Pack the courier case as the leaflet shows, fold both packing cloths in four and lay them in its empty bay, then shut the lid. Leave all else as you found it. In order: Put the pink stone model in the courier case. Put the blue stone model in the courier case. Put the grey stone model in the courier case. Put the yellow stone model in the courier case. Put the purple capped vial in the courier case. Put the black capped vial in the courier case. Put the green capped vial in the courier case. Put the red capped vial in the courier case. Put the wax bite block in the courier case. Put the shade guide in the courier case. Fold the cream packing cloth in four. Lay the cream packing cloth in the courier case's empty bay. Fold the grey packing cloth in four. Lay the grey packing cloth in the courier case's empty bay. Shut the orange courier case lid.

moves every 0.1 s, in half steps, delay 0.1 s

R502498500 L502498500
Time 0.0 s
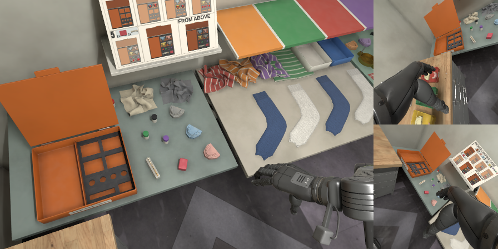C559 R569666298500600499425501566096t515488623i521606624m504606625r487607622l472604602e642667310 L498674222500600500576500435096t515512623i521394624m504394625r487393622l472396602e508684154

B503501496
B510502485
B520503470
R498502504 B529505456
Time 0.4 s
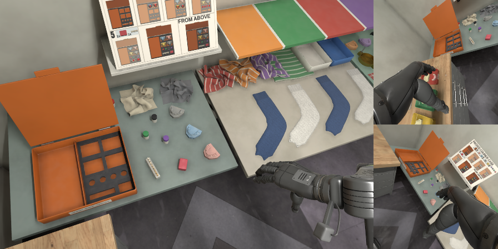C559 R570666301500600500427500568096t515488623i521606624m504606625r487607622l472604602e642667310 L497673227500600500574500432096t515512623i521394624m504394625r487393622l472396602e505684158

L495502508 B537506445
B543506436
B547506430
B548506428
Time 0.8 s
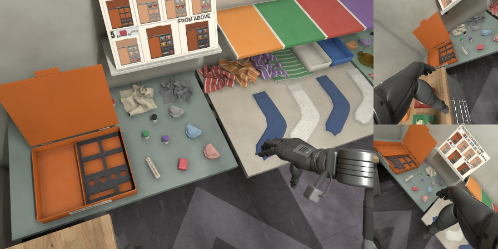C559 R575666320501600499440501580096t515488623i521606624m504606625r487607622l472604602e648667316 L490674260500600500561500421096t515512623i521394624m504394625r487393622l472396602e489684187

B547506429
B543506434
B537505443
B531505453
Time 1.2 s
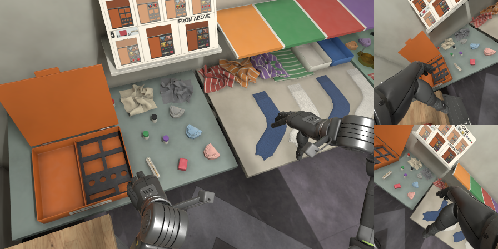C559 R587666341500600499458501591096t515488623i521606624m504606625r487607622l472604602e658667322 L491674300500600499543499410096t515512623i521394624m504394625r487393622l472396602e475684229

B522504467
B512502481
B506501494
B509504500
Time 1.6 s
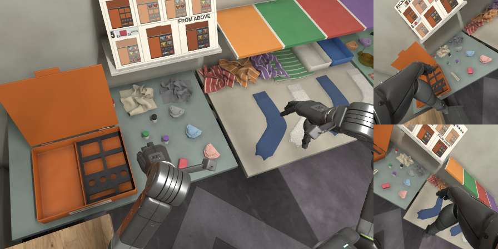C559 R593666349500600499466501594096t515488623i521606624m504606625r487607622l472604602e663667324 L494674317500600499535499406096t515512623i521394624m504394625r487393622l472396602e471683251

B518510501
B529515500
B539519500
B546523500
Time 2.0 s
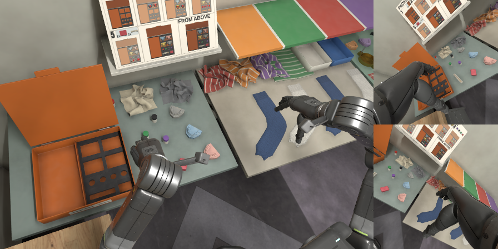C559 R587666355500600500466500594096t515488623i521606624m504606625r487607622l472604602e657667329 L488673322500600500535500406096t515512623i521394624m504394625r487393622l472396602e465684257

B552526500
B555527500
B556527500
B555527499
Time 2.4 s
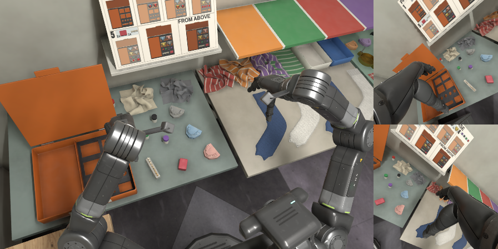C559 R567666374500600499466501594096t515488623i521606624m504606625r487607622l472604602e639667346 L468674341500600499535499406096t515512623i521394624m504394625r487393622l472396602e447684274

B553526499
B548524500
B541520500
B532516500
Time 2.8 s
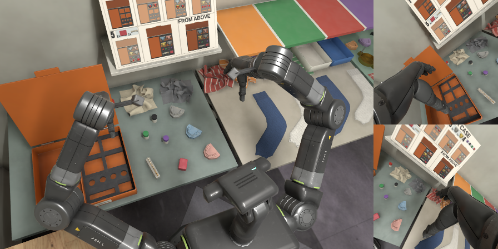C559 R549666391500600499466501594096t515488623i521606624m504606625r487607622l472604602e621667364 L450674359500600499535499406096t515512623i521394624m504394625r487393622l472396602e429684292

B522511500
B512506500
hold
hold
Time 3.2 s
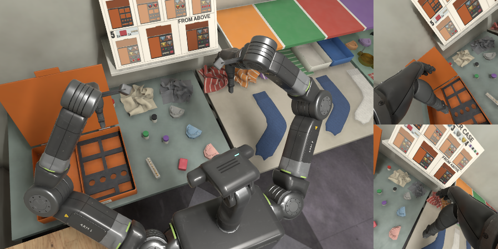C559 R543666397500600499466501594096t515488623i521606624m504606625r487607622l472604602e613667372 L444674365500600499535499406096t515512623i521394624m504394625r487393622l472396602e420683300

hold
hold
hold
R500492498 L502492498
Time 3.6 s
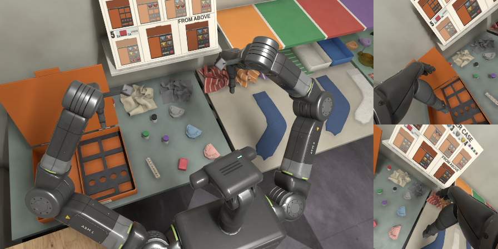C559 R543666397500600499466501594096t515488623i521606624m504606625r487607622l472604602e613667372 L444674364500600500535500406096t515512623i521394624m504394625r487393622l472396602e420684300

R505474492502500500500e498484496 L505474492502500500500e504480496
R507454488e498468494 L507454490e507464492
R507444490e497456490 L505444490e510452495
R502446496e495456490 L502444496e514454503
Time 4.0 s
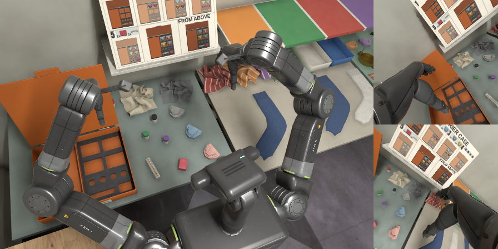C559 R543659396500600500466500594096t515488623i521606624m504606625r487607622l472604602e612663371 L445667363500600501535500406096t515512623i521394624m504394625r487393622l472396602e421679300

R500452502e495458492 L500450502e512458505
R500458506e499458492 L500458506e510460503
R500468506e504464494 L500470504e504466496
R500482504e504476498 L502482502e500478496
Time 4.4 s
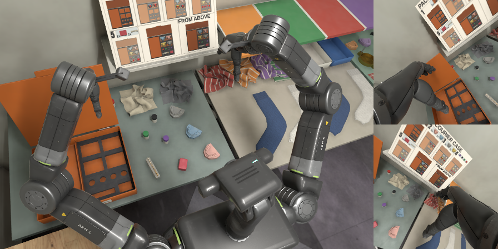C559 R543649396500600500466500594096t515488623i521606624m504606625r487607622l472604602e611653369 L444657364500600500535500406096t515512623i521394624m504394625r487393622l472396602e424670300

R502496500 L502494500
R502502500498500500500
L500498500498500500500
hold
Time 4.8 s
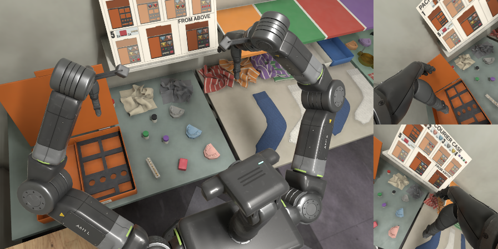C559 R543649397501600499466501594096t515488623i521606624m504606625r487607622l472604602e612650369 L444657364500600500535500406096t515512623i521394624m504394625r487393622l472396602e424667299

hold
Lm500501500
Li498500500m500515500r500508501l500501501
Li496500500m500547485r500538496l502520507
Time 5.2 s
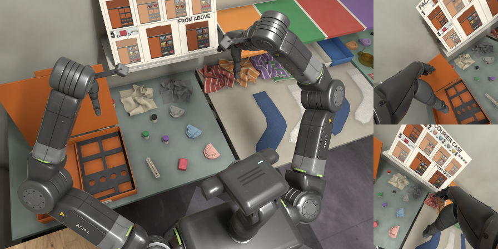C559 R543649397500600499466501594096t515488623i521606624m504606625r487607622l472604602e611650369 L444656364500600499535499406096t515512623i521394624m504394625r487393622l472396602e424667299

Li495500500m501556465r502563471l505552499
Li496500500m502544453r502555450l507563472
Lm502519463r502529451l505544452
Lr501506471l502515459
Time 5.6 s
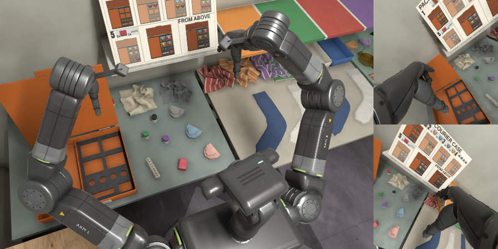C559 R543649397500600499466501594096t515488623i521606624m504606625r487607622l472604602e611650369 L444656364500600499535499406072t515512623i516395624m505454586r489459585l478456591e424667299

Ll500500481
Lm500500498r501499497l500499495
L514516499502506500500t500495501i500510501m500500499r500500498l501500498e491508487
L532552500502518500500t500489502i500510502r500500499e478516468
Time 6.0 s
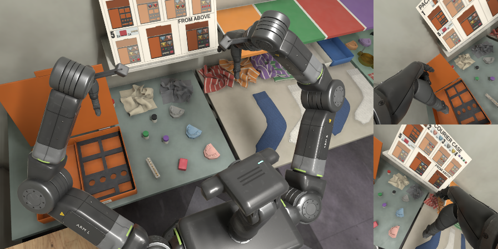C559 R543649397500600499466501594096t515488623i521606624m504606625r487607622l472604602e611650369 L445656364500600500535499406071t515512623i515395624m506456575r490460567l478461561e424667299

L546578499502528500500t500489501i500509501e469524452
L552588497502532500500t500494500i500506500e473530460
L554590498502530500500t500497500e478544476
L554590500502530498500i500501500e481550485
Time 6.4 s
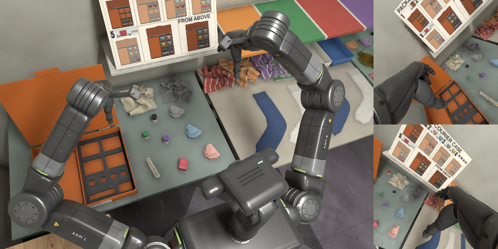C559 R543648397500600499466501594096t515488623i521606624m504606625r487607622l472604602e611650369 L454673365499600501515501401054t515501624i515407625m506456574r490460566l479461560e419672292

L552590499502530498500t500489501i500509501m500500499r500500499l500500499
L552588495502530498500t500498500i499500500m500501500r500499500
L552588495502532500500t500496500i500506500m500500499
L552590497502532500500t500503499i500496499m500500501r500500501
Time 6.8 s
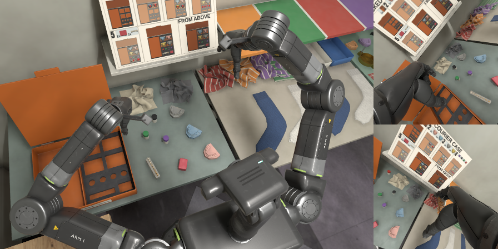C559 R543649397500600499466501594096t515488623i521606624m504606625r487607622l472604602e611650369 L465693365500600502493502400046t515495625i515412626m506457574r490460566l479461559e416682289

L554588500504530498500
L560584502504530498500i500496500l500500501
L564580504502532500500
L568574507502530500500
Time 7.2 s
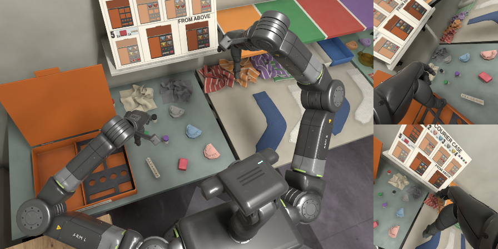C559 R543648397500600499466501594096t515488623i521606624m504606625r487607622l472604602e611650369 L477712365501600504470504405050t515498624i515409625m506456575r490460567l479461560e415692289

L572568507502528500500
L572558507502524498500
L574554507500520498500
L576550505500518500500
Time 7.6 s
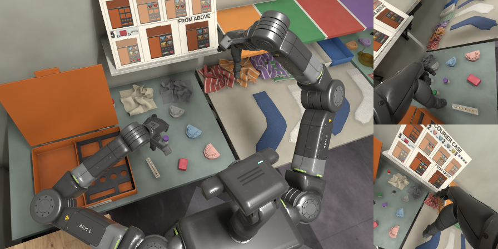C559 R543649397500600499466501594096t515488623i521606624m504606625r487607622l472604602e611650369 L491726367502600505453505412050t515498624i515409625m506456575r490460567l478461560e418700296

L578546507502520500500
L582542509502520500500
L582538509500518498500
L584536508500518498500e543522551
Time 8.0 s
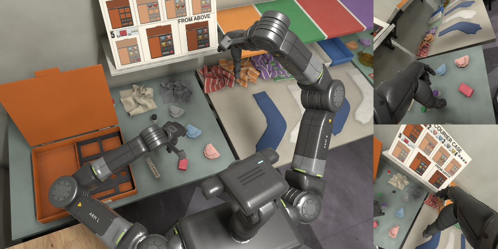C559 R543649397500600499466501594096t515488623i521606624m504606625r487607622l472604602e611650369 L508736369503600505440505420050t515498624i515409625m506456575r490460567l478461560e425707307

L584534508502518500500e547518551
L584532508502518500500
L584534508502518498500
L582536507502518498500
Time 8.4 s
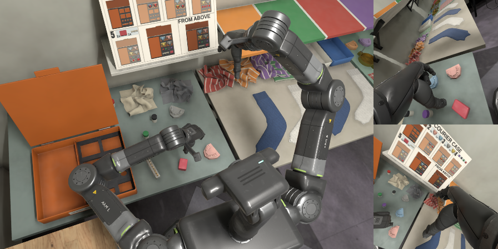C559 R543649397500600499466501594096t515488623i521606624m504606625r487607622l472604602e611650369 L526744371504600504430506429050t515498624i515409625m506456575r490460567l478461560e435711319

L580536505500518500500
L580536505500518500500
L562526502502514498500
L530510500502508498500
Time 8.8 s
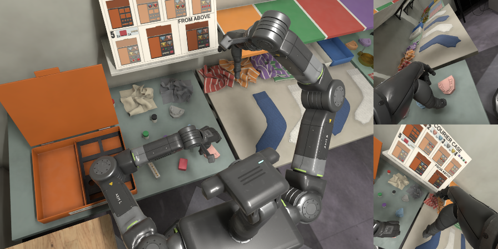C559 R543649397500600499466501594096t515488623i521606624m504606625r487607622l472604602e611650369 L543752373504600504421506439050t515498624i515409625m506456575r490460567l478461560e448716327

L506500498
hold
hold
hold
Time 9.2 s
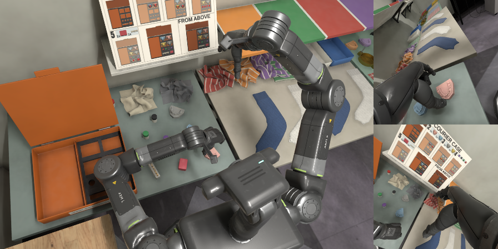C559 R543649397500600499466501594096t515488623i521606624m504606625r487607622l472604602e611650369 L545753373505600504420507440050t515498624i515409625m506456575r490460567l478461560e451718329

hold
L498496496
L498494496
hold
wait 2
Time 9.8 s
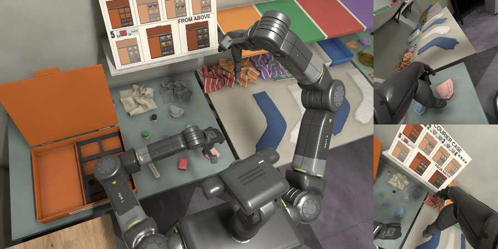C559 R543649397500600499466501594096t515488623i521606624m504606625r487607622l472604602e611650369 L545753373505600504420507440050t515498624i515409625m506456575r490460567l478461560e451718329

L500518504498500504500
L499538510498502506500
L497546512496502506500
L497544512e508510501
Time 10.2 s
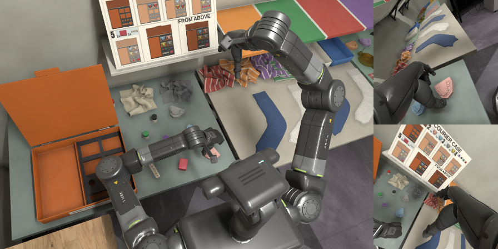C559 R543649397500600499466501594096t515488623i521606624m504606625r487607622l472604602e611650369 L545758375503600503419504441050t515498624i515409625m506456575r490460567l478461560e452719329

L497538508498500502500
L498532502
L500530498
L500528496
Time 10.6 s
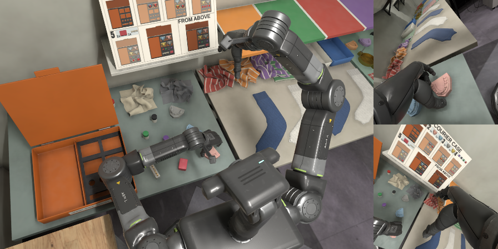C559 R543649397500600499466501594096t515488623i521606624m504606625r487607622l472604602e611650369 L545767376501600501419501441050t515498624i515409625m506456575r490460567l478461560e453721329

L500516498
hold
L500498498
hold
Lt500496500i500502500
Lt500494500i500505500
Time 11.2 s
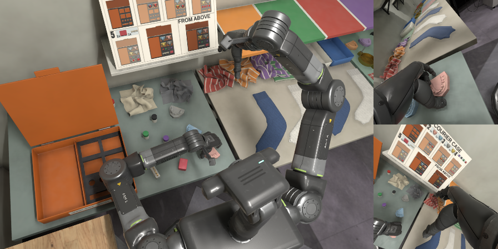C559 R543649397500600499466501594096t515488623i521606624m504606625r487607622l472604602e611650369 L545770376501600501419501441050t515498624i515409625m506456575r490460567l478461560e454724328

hold
Lt500495500i500505500
Lt500495500i500505500
Lt500495500i500505500
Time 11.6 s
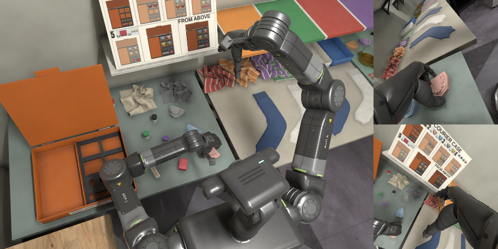C559 R543649397500600499466501594096t515488623i521606624m504606625r487607622l472604602e611650369 L545770376501600501419501441041t515491624i515414625m506456575r490460567l478461560e454724328

Lt500501500i500505500
Lt500496500m500500499r500500499l501500499
Lt501486499i501514499m500500497r500500497l501499498
Lt501474497i502522497l501500497
Lt502472496i502525496m500500497r500500497
Lt502472495i503527495m500500497r500500497l501500497
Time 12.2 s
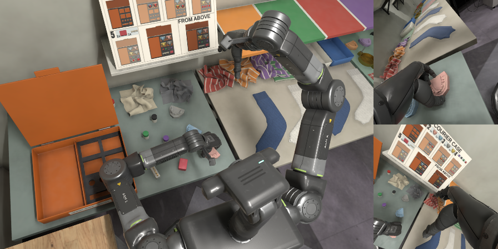C559 R543649397500600499466501594096t515488623i521606624m504606625r487607622l472604602e611650369 L545770376501600501419501441036t515489624i515418626m506456572r490460564l479461558e454724328

Lm500500497r500500497
Lm500500497r500500497l501500498
Lm500500497r500500497l500500498
hold
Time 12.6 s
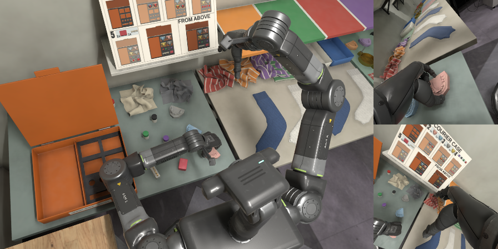C559 R543649397500600499466501594096t515488623i521606624m504606625r487607622l472604602e611650369 L545770376501600501419501441035t515487624i516418626m506456569r490460561l479461555e454724328

L498492498m500500497r500499497l500500498
L498484498
L498480498m500500497l500499498
L498480498
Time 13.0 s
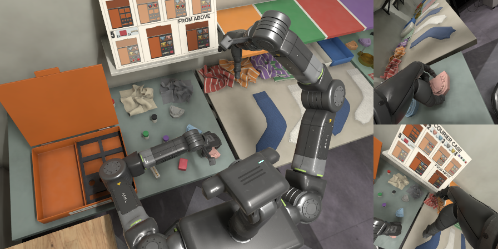C559 R543649397500600499466501594096t515488623i521606624m504606625r487607622l472604602e611650369 L545769376501600501419501441035t515487624i516418626m506456565r490460558l479461553e454723328

L498480498m500499498r499499499
L498480498
L500486498
Lr500499499l500499499
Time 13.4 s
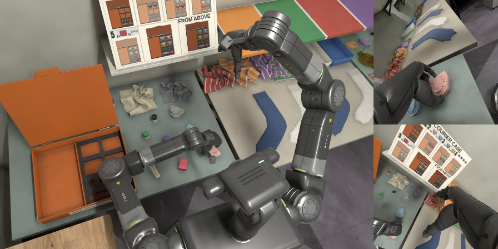C559 R543649397500600499466501594096t515488623i521606624m504606625r487607622l472604602e611650369 L545765376501600501419501441035t515487624i516418626m506455563r490459557l479460552e453721329

hold
hold
L490466499
L480436501
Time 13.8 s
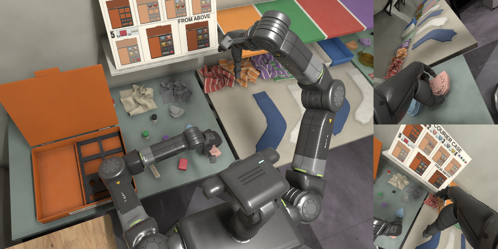C559 R543649397500600499466501594096t515488623i521606624m504606625r487607622l472604602e611650369 L545764376501600501419501441035t515487624i516418626m506455563r490458556l478459551e453721329

L470422500
L466430496
L452438497502492500500
L438452500502484500500
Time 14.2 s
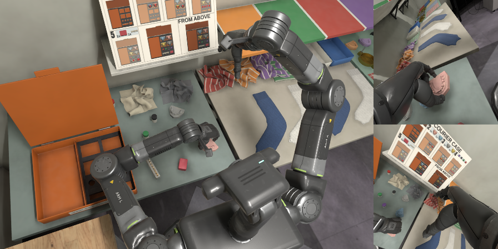C559 R543649397500600499466501594096t515488623i521606624m504606625r487607622l472604602e611650369 L538749376501600501420502440035t515487624i516418626m506455563r490458556l478459551e449714329

L422470501500474500500e446478466
L412486500500468500500e443486456
L408492502502466500500e441494448
L408494504502466498500e447498446
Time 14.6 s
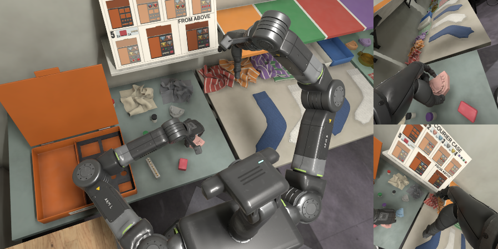C559 R543649397500600499466501594096t515488623i521606624m504606625r487607622l472604602e611650369 L521744377501600503433503426035t515487624i516418626m506455563r490458556l478459551e438710322

L403496506502466498500t503474495i501527495r500499500
L405496506502466500500
L408496504502466500500
L406498504502464500500
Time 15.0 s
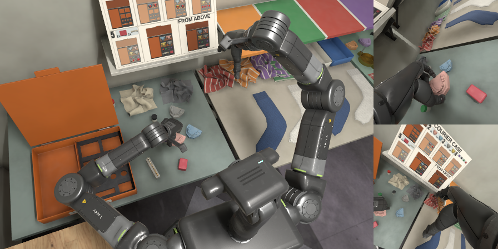C559 R543649397500600499466501594096t515488623i521606624m504606625r487607622l472604602e611650369 L501743378501600505454505411035t517487625i514418625m506455563r490457556l478459551e427709310

L404498502502464500500
L402498501502466500500
L406498504502466500500e473488452
L405500506502464500500t500474495l500499500
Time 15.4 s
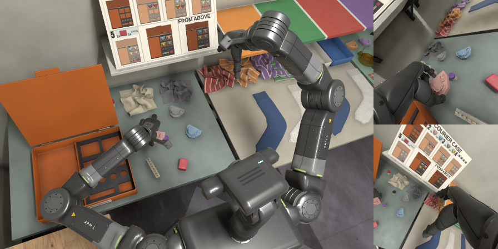C559 R543649397500600499466501594096t515488623i521606624m504606625r487607622l472604602e611650369 L480744379500600506478506403035t517487625i514418625m506455563r490457556l478459551e420709298

L408498504502466500500
L408498502502466500500
L408498504502464500500
L410500504502466500500t499474495i504527495
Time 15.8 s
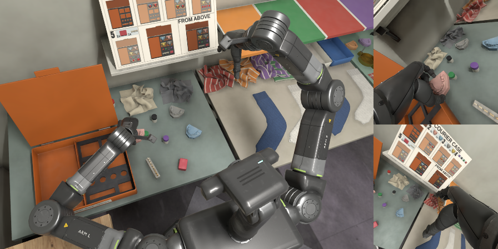C559 R543649397500600499466501594096t515488623i521606624m504606625r487607622l472604602e611650369 L460744380499600508504508400035t517487625i514418625m506455563r490457556l478458551e416708289

L420506503502470500500
L430514501502474500500
L444522500502480500500
L452526499500484502500
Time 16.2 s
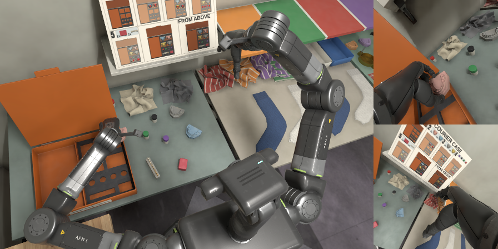C559 R543648397500600499466501594096t515488623i521606624m504606625r487607622l472604602e611650369 L443747381498600508525509404035t515487624i516418626m506455563r490457556l478458551e414708283

L460530499500486502500e499502492
L464528500500488500500
L478518499500492500500
L492504497
